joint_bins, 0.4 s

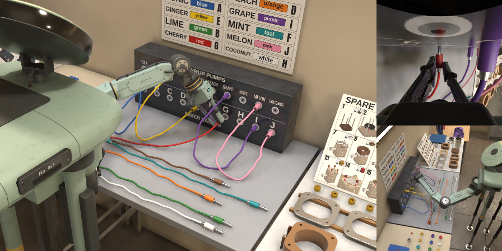R joints -46 87 73 85 -103 -75 -43, 851 -84 86, 24 -54 -80, 0 -83 56, 15. Torso joints 618. Base. Camera -423 -712 923, 73 43 -52, 53 -85 4

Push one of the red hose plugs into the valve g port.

133 128 127 118 128 127 133 0 128 128 128 128
